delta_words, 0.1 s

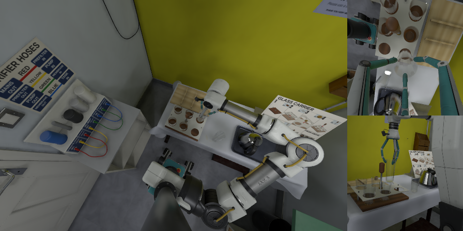R 208 785 322, 0 100 0, 64 0 76, 56, tips 0 -33 199, 31 17 199, -29 17 199. Base. Camera 994, 0 93 36, 100 0 0

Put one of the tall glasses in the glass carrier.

R down 3 close 15t500513497i482490495m517490495 B500500500
